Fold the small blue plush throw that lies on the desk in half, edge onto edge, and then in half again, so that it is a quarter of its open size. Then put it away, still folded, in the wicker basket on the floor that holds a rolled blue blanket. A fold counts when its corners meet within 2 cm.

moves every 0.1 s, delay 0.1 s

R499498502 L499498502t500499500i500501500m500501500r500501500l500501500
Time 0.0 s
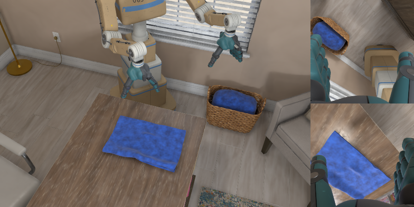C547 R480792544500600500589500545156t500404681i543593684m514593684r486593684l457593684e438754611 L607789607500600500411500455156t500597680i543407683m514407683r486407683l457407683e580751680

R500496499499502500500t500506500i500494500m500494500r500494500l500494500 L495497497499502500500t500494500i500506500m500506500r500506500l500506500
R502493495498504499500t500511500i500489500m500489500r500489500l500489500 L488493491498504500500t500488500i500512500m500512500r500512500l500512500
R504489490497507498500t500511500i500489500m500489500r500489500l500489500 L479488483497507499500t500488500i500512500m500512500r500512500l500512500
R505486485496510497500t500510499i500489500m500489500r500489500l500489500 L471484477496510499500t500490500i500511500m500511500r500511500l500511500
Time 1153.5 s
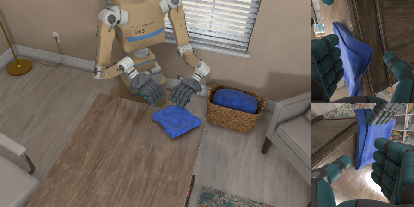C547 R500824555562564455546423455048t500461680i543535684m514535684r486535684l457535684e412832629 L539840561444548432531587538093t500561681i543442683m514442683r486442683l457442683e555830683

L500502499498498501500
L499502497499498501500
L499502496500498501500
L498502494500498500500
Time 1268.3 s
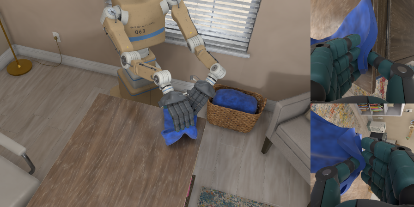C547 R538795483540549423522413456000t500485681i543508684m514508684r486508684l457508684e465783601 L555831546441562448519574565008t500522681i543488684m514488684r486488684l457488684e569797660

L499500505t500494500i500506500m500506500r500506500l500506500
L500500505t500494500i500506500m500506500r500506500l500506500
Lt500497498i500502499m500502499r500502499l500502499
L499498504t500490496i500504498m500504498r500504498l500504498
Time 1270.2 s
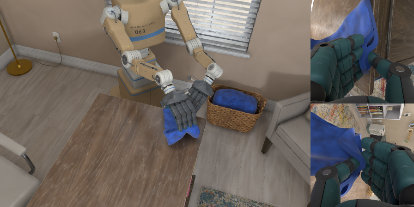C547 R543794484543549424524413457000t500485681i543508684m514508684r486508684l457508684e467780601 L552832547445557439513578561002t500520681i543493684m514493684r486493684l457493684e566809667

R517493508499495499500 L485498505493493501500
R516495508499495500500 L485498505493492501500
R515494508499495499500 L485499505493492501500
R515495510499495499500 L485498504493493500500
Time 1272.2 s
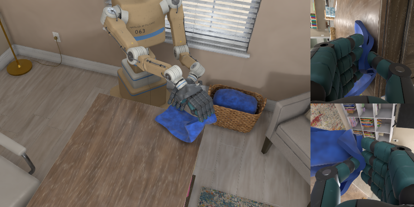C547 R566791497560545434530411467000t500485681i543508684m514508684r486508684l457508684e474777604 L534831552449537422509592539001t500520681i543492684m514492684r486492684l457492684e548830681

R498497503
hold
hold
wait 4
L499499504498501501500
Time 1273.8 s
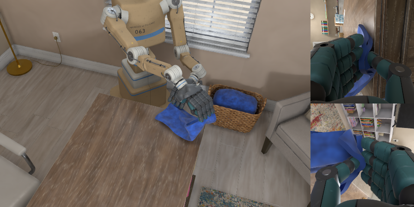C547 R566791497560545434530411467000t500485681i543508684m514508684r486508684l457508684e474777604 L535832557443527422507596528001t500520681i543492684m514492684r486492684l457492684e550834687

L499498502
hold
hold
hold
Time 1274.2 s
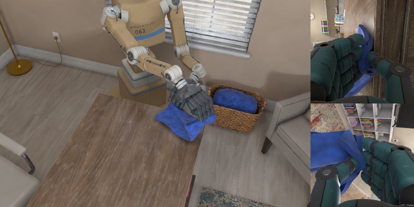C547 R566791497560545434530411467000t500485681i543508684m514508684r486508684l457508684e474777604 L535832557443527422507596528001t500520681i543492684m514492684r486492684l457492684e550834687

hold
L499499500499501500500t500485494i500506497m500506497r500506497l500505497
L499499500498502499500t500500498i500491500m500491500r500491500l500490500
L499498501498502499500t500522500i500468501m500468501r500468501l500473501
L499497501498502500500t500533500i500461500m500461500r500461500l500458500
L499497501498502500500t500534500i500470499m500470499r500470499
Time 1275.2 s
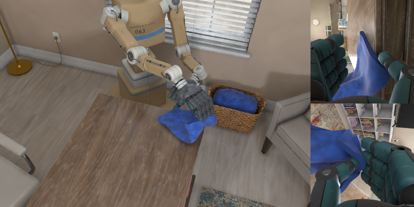C547 R566791497560545434530411467000t500485681i543508684m514508684r486508684l457508684e474777604 L534832556439523425509597522077t500553680i543450684m514450684r486450684l457450684e552832685

L500499500498503500500
hold
L499498501499502501500
L499499501498503501500
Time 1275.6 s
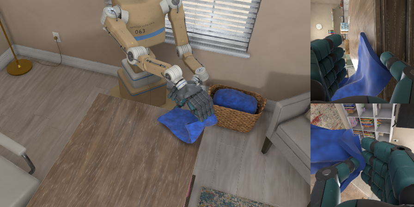C547 R566791497560545434530411467000t500485681i543508684m514508684r486508684l457508684e474777604 L534832556436521426510598520081t500555680i543448684m514448684r486448684l457448684e554831684

L499499500498503500500
L499498500498503500500
L499498500498503500500
L500499501499503501500
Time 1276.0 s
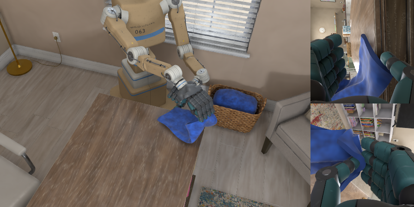C547 R566791497560545434530411467000t500485681i543508684m514508684r486508684l457508684e474777604 L534832556432519429510598516081t500555680i543448684m514448684r486448684l457448684e556829682

L500499501499503501500
hold
L499499501499501501500
L499500501498501501500
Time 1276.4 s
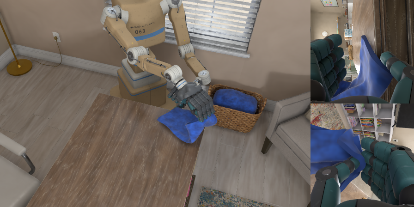C547 R566791497560545434530411467000t500485681i543508684m514508684r486508684l457508684e474777604 L534833555430517431509599514081t500555680i543448684m514448684r486448684l457448684e557828681

L500500500498501501500
L499500500499501501500
L499500501499501501500
L499499501499501501500
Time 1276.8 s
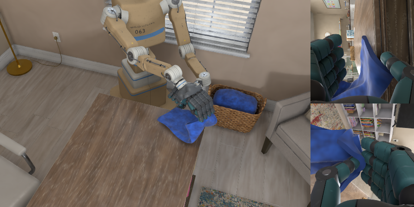C547 R566791497560545434530411467000t500485681i543508684m514508684r486508684l457508684e474777604 L534834555428514432508599512081t500555680i543448684m514448684r486448684l457448684e557827680

L500499501499501501500
L500499501499501501500
L500500501499501501500
L499501501499501501500
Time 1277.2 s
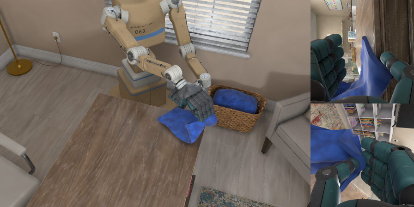C547 R566791497560545434530411467000t500485681i543508684m514508684r486508684l457508684e474777604 L534834555427512433506599510081t500555680i543448684m514448684r486448684l457448684e558826679

L499501502499501501500
L499500502
hold
hold
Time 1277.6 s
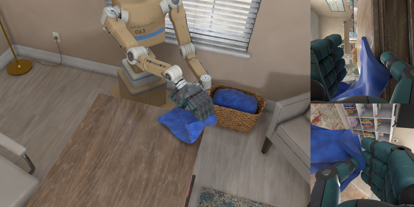C547 R566791497560545434530411467000t500485681i543508684m514508684r486508684l457508684e474777604 L534835555426510433505599509081t500555680i543448684m514448684r486448684l457448684e558825679

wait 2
Li500491500m500491500r500491500l500491500
hold
Li500491500m500491500r500491500l500491500
Li500491499m500491499r500491499l500491499
Li500491499m500491499r500491499l500491499
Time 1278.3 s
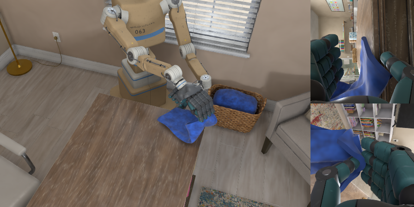C547 R566791497560545434530411467000t500485681i543508684m514508684r486508684l457508684e474777604 L534835555426510433505599509090t500555680i543439684m514439684r486439684l457439684e558825679

Li500491499m500491499r500491499l500491499
Li500491499m500491499r500491499l500491499
Li500491498m500491498r500491498l500491498
Li500491498m500491498r500491498l500491498
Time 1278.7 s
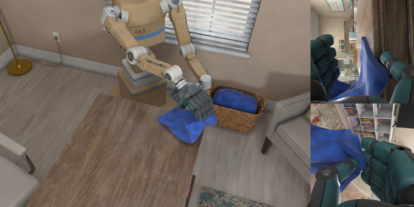C547 R566791497560545434530411467000t500485681i543508684m514508684r486508684l457508684e474777604 L534835555426510433505599509100t500555680i543429683m514429683r486429683l457429683e558825679

Li500491498m500491498r500491498l500491498
Li500493499m500493499r500493499l500493499
Li500494499m500494499r500494499l500494499
R497498504 L500499502i500495499m500495499r500495499l500495499
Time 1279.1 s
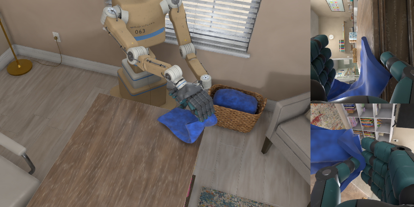C547 R566791497560545434530411467000t500485681i543508684m514508684r486508684l457508684e474777604 L534835555426510433505599509110t500555680i543419681m514419681r486419681l457419681e558825679

R493502511499499499500 L502504506502500502500i500496499m500496499r500496499l500496499
R489505519499498499500 L504510511505500504500i500497500m500497500r500497500l500497500
R486509524499497499500 L506515514506499505500i500497500m500497500r500497500l500497500
R486507525498497498500 L507514514506499506500
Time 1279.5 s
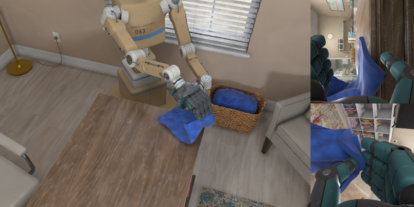C547 R563792502561544434530410468000t500485681i543508684m514508684r486508684l457508684e469790606 L536839558426510434501599514114t500555680i543415680m514415680r486415680l457415680e559827682

R485510525498497498500 L513512513507499507500i500497500m500497500r500497500l500497500
R486509525498496498500 L522506510508498508500i500497500m500497500r500497500l500497500
R487509524498496498500 L528504509509497508500i500497500m500497500r500497500l500497500
R487508523498496497500 L529503509509497508500i500497499m500497499r500497499l500497499
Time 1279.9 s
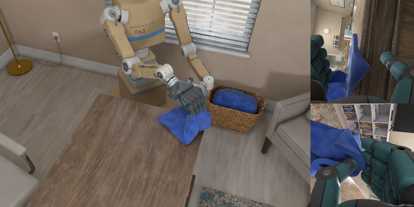C547 R556797512566540436529408473000t500485681i543508684m514508684r486508684l457508684e462806612 L544844562427510433490596525118t500555680i543411680m514411680r486411680l457411680e564827685

R487508522497496497500 L529503510509498508500i500497499m500497499r500497499l500497499
R487508521497496497500 L528503510508498508500i500497499m500497499r500497499l500497499
R488508520497495496500 L519501507506498505500
R488508520497495496500 L507500503i500498500m500498500r500498500l500498500
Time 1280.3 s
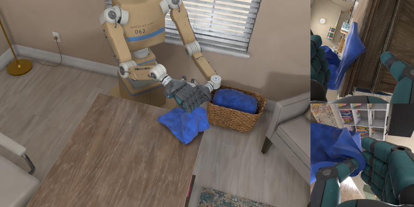C547 R551800521571534438526406478000t500485681i543508684m514508684r486508684l457508684e455818618 L557846565428510432477590537121t500555680i543408679m514408679r486408679l457408679e570825686

R486511521497495496500 L499498501i500498500m500498500r500498500l500498500
R485514523496495494500 Li500498500m500498500r500498500l500498500
R485516523495495493500 Li500498500m500498500r500498500l500498500
R486516523495495493500 Li500497500m500497500r500497500l500497500
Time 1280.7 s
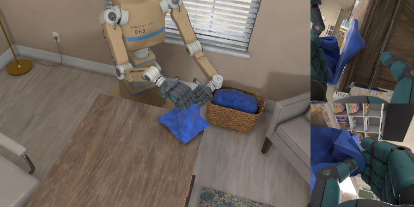C547 R545806531577525441520403485000t500485681i543508684m514508684r486508684l457508684e447830628 L557847566428510432477589538124t500555680i543405679m514405679r486405679l457405679e570825686

R488513520496496494500 Li500497499m500497499r500497499l500497499
R491510514498497496500 Li500497499m500497499r500497499l500497499
R493508511498497497500 Li500496499m500496499r500496499l500496499
R493507510498498497500
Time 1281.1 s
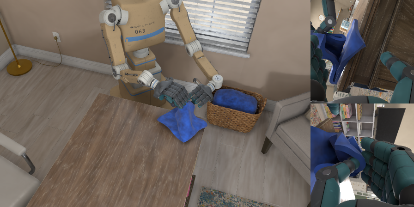C547 R541811538581516444513401491000t500485680i543508684m514508684r486508684l457508684e441836635 L557847566428511432477589538127t500555680i543402678m514402678r486402678l457402678e570825686

R493507510498498497500 Li500497499m500497499r500497499l500497499
R493506511498498497500 Li500497499m500497499r500497499l500497499
R494504508498499497500 Li500497499m500497499r500497499l500497499
Li500497499m500497499r500497499l500497499
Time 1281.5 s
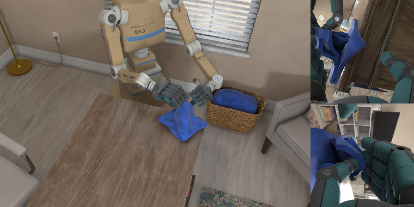C547 R538815542583511446509401494000t500485680i543508684m514508684r486508684l457508684e438839641 L557847565428511432477589538131t500555680i543398677m514398677r486398677l457398677e570825686

Li500497499m500497499r500497499l500497499
Li500497499m500497499r500497499l500497499
Li500497499m500497499r500497499l500497499
Li500497499m500497499r500497499l500497499
Li500497499m500497499r500497499l500497499
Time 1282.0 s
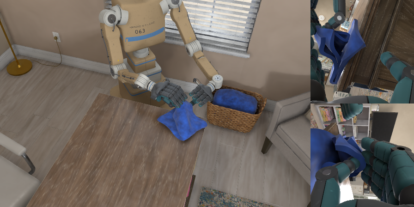C547 R537815542583510446508400495000t500485680i543508684m514508684r486508684l457508684e438840641 L557847565428511432477589538136t500555680i543393675m514393675r486393675l457393675e570825686

R501495500499500503500 Li500497499m500497499r500497499l500497499
R504491498497501509500 Li500497498m500497498r500497498l500497498
R505487496495502513500 Li500496498m500496498r500496498l500496498
R506486496495502515500
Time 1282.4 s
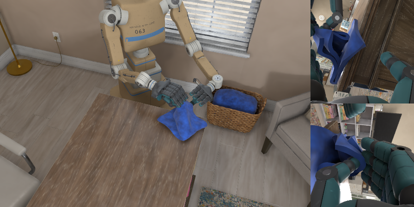C547 R539813541581517444520402499000t500485680i543508684m514508684r486508684l457508684e441837638 L557847565428511431477589538140t500555680i543389674m514389674r486389674l457389674e570825686

R505487496495502515500
R505487496495501515500 Li500498499m500498499r500498499l500498499
R505488496496501515500 Li500497499m500497499r500497499l500497499
R506487496496501514500 Li500497499m500497499r500497499l500497499
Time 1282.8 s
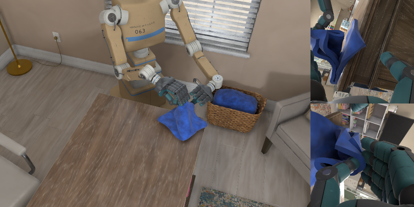C547 R541808539575531441541409505000t500485680i543508684m514508684r486508684l457508684e448832631 L557847565428511431477589538144t500555680i543386672m514386672r486386672l457386672e570825686

R506488497497500514500 Li500497498m500497498r500497498l500497498
R504490497497499515500 Li500495496m500495496r500495496l500495496
R503491497497498515500
R504492497497498514500 Li500497498m500497498r500497498l500497498
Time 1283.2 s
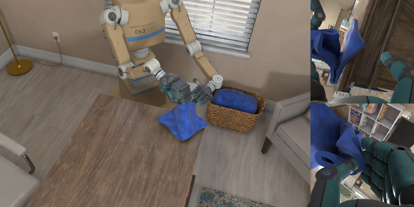C547 R544805537567544440560421510000t500485680i543508684m514508684r486508684l457508684e455825625 L557847565428511431477589538148t500555680i543381669m514381669r486381669l457381669e570825686

R504492496497497514500
R504492497498497515500
R504492497499497515500
R504492497499496514500
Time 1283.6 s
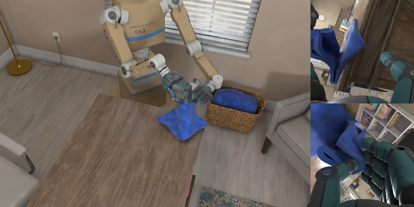C547 R546803535559556442576436515000t500485680i543508684m514508684r486508684l457508684e462816620 L557847565428511431477589538150t500555680i543379668m514379668r486379668l457379668e570825686

R502494498499497511500
R500496499
hold
hold
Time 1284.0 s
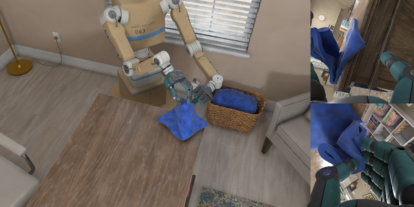C547 R547802534555561443581444518000t500485681i543508684m514508684r486508684l457508684e464812617 L557847566428510432477589538150t500555680i543379668m514379668r486379668l457379668e570825686

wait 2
R491502496502501494500
R483506491504502488500
R478509489505503485500 L498498501
R479507490506502485500
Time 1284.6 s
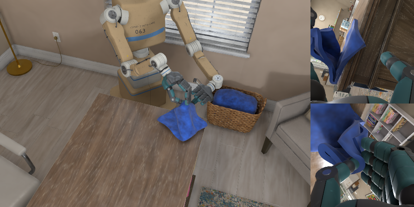C547 R543804531560557444574435514000t500485680i543508684m514508684r486508684l457508684e455816616 L557847566428511432477589538150t500555680i543379668m514379668r486379668l457379668e570825686

R483507492505501488500
R487506494504500490500
R489507496503500491500
R490507496503500492500
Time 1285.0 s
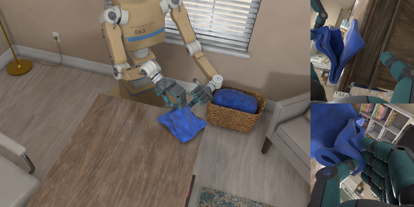C547 R536807528569549447562422507000t500485680i543508684m514508684r486508684l457508684e444820615 L557847565428511432477589538150t500555680i543379668m514379668r486379668l457379668e570825686

R490507496504500492500
R490506497504500492500
R493503499502500495500
R497500500
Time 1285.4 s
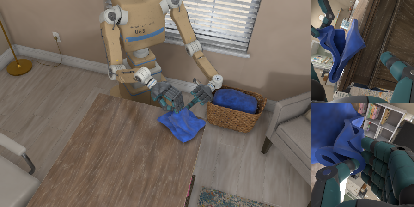C547 R532811526574544449552415503000t500485680i543508684m514508684r486508684l457508684e438822616 L557847565428511432477589538150t500555680i543379668m514379668r486379668l457379668e570825686

L500498502
hold
hold
hold
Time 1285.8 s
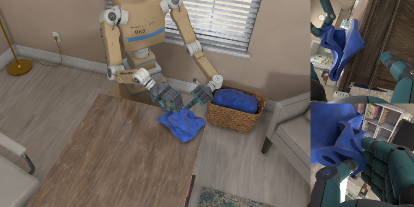C547 R532811526574543449552415503000t500485680i543508684m514508684r486508684l457508684e438822616 L557847565428511432477589538150t500555680i543379668m514379668r486379668l457379668e570825686

R501498502
hold
hold
hold
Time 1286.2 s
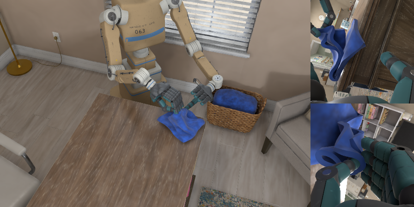C547 R532811526574544449552415503000t500485680i543508684m514508684r486508684l457508684e438822616 L557847565428511432477589538150t500555680i543379668m514379668r486379668l457379668e570825686

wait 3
R494505498501500498500
R489512495502500497500
R486516494503501496500
R488514496504501496500
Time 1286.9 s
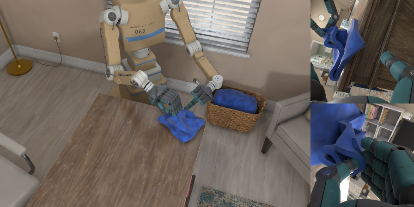C547 R529816524576542450549413500000t500485680i543508684m514508684r486508684l457508684e434823617 L557847565428511432477589538150t500555680i543379668m514379668r486379668l457379668e570825686

R495514503506504494500
R504512511507506492500
R510509516508507493500
R511504517507507495500
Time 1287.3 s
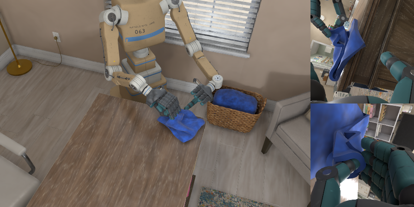C547 R529822527576540449539409487000t500485680i543508684m514508684r486508684l457508684e434828622 L557847565428511432477589538150t500555680i543379668m514379668r486379668l457379668e570825686

R512501517507506496500
R511501517506506496500
R510501516504504496500
R508499516502502497500
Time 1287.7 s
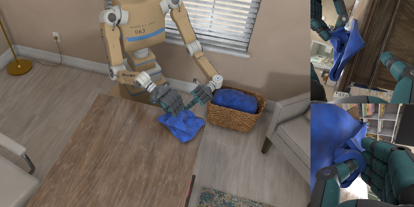C547 R534823534574540446532408477000t500485680i543508684m514508684r486508684l457508684e440832629 L557847565428511432477589538150t500555680i543379668m514379668r486379668l457379668e570825686

R507497515500501498500
R506498514500501498500
R507498514500501498500
R507497513500501498500
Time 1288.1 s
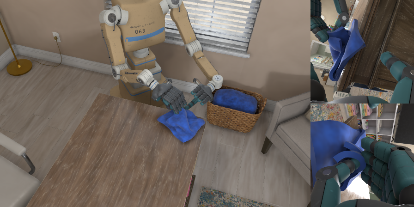C547 R537822540574537444529407476000t500485680i543508684m514508684r486508684l457508684e443835635 L557847566428511432477589538150t500555680i543379668m514379668r486379668l457379668e570825686

R504498509
hold
hold
hold
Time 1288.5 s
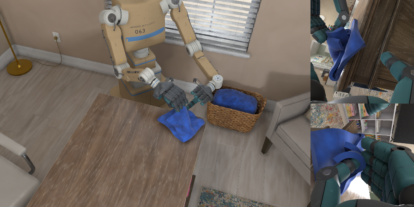C547 R538822542574537444528407475000t500485680i543508684m514508684r486508684l457508684e445836637 L557847566428511432477589538150t500555680i543379668m514379668r486379668l457379668e570825686

hold
hold
R499498500
hold
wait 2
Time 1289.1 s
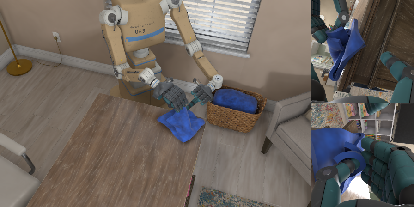C547 R538822541574537444528407476000t500485680i543508684m514508684r486508684l457508684e445836636 L557847565428511432477589538150t500555680i543379668m514379668r486379668l457379668e570825686

R497495502504502496500
R496491503507503493500
R496490503508504492500
R496490503508504492500
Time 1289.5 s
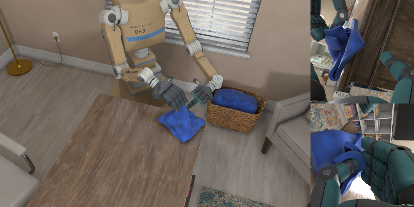C547 R537820542575535444519408467000t500486680i543508684m514508684r486508684l457508684e444836636 L557847566428511432477589538150t500555680i543379668m514379668r486379668l457379668e570825686

R496490503508503492500
R496491503508503492500
R495494506507502493500
R494497508505501494500
